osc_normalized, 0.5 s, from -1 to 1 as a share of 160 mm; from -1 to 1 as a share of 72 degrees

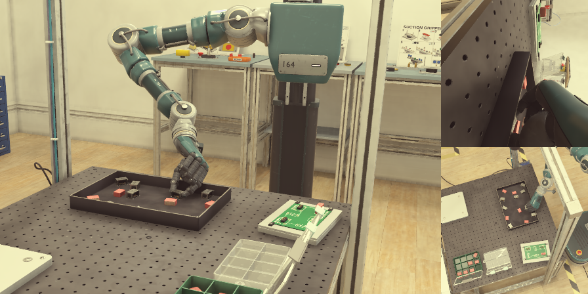R 421 -250 761, 65 -31 -70, 43 90 -1, 11, tips 16 28 124, 15 65 125, 7 44 68, -10 41 60, -21 40 54. Base. Camera 1631 69 1205, -95 -17 -26, -19 98 3

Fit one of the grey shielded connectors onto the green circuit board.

[0.046, 0.217, 0.196, 0.085, 0.123, -0.140, 1.00, 0.000, 0.000, 0.000, 0.000, 0.000, 0.000, 0.001, 0.000, -0.020, 0.000, 0.007, -0.009, -0.008, 0.007, -0.019, 0.000, 0.000, 0.000]
